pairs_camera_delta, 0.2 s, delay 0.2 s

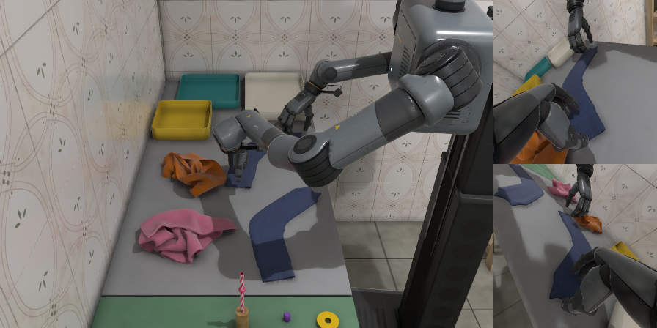R 178 -120 1687, 0 82 58, -89 26 -37, 50, tips 17 14 124, 27 80 125, 6 80 125, -16 80 121. L -20 20 1471, 1 82 58, -10 57 -81, 50, tips 17 -14 124, 27 -80 125, 6 -80 125, -16 -80 121. Base. Camera 1734, 0 -82 -58

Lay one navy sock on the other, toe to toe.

R: position x=+0 y=+3 z=+3 rotation rx=+0.1 ry=+0.0 rz=+0.0 grip=+1 thumb thumb_x=+0 thumb_y=+0 thumb_z=+0 index index_x=+0 index_y=+0 index_z=+0 middle middle_x=+0 middle_y=+0 middle_z=+0 ring ring_x=+0 ring_y=+1 ring_z=+0 | L: position x=+3 y=+10 z=+8 rotation rx=+0.0 ry=+1.5 rz=+1.1 grip=+1 thumb thumb_x=+0 thumb_y=+0 thumb_z=+0 index index_x=+0 index_y=+0 index_z=+0 middle middle_x=+0 middle_y=+0 middle_z=+0 ring ring_x=+0 ring_y=+0 ring_z=+0
